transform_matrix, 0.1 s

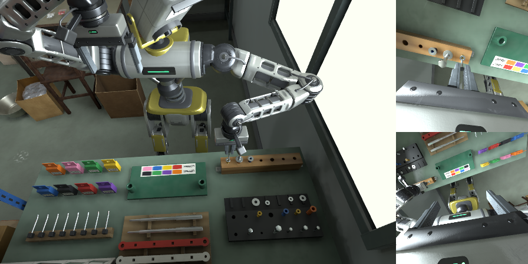R 275 -51 545, 0 0 -100, 0 -100 0, 110. L 272 251 154, 0 0 -100, 11 -99 0, 10. Base. Camera 715 207 881, -58 -9 -81, -7 100 -6
right matrix: 1.000 -0.001 -0.001 0.275 -0.001 -1.000 0.000 -0.051 -0.001 0.000 -1.000 0.545; gripper: 0.110
left matrix: 0.994 0.111 0.005 0.272 0.111 -0.994 0.001 0.251 0.005 0.000 -1.000 0.154; gripper: 0.010
base: 0.000 0.000 0.000

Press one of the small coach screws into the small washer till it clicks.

right matrix: 1.000 -0.001 -0.001 0.275 -0.001 -1.000 0.000 -0.051 -0.001 0.000 -1.000 0.544
left matrix: 0.994 0.110 0.003 0.271 0.110 -0.994 0.000 0.252 0.003 0.000 -1.000 0.153; gripper: 0.000
